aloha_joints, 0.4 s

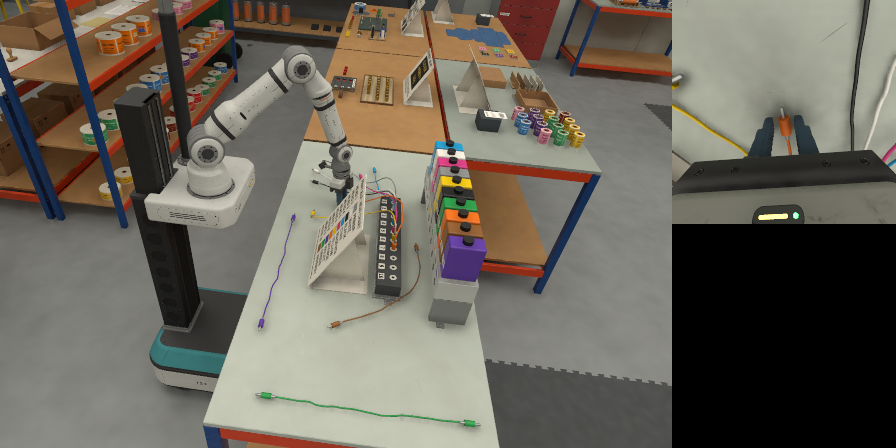R joints -25 45 114 -14 17 -120, 516 197 14, 10 -3 -99, 36 93 0, 27. Torso joints 604. Base. Camera 599 -1275 1066, -5 78 -62, 99 12 7
[-0.441, 0.793, 1.983, -0.250, 0.298, -2.099, 0.24, 0.604, 0.000, 0.000, 0.000]

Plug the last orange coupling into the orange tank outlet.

[-0.418, 0.796, 1.945, -0.074, 0.377, -2.283, 0.24, 0.604, 0.000, 0.000, 0.000]
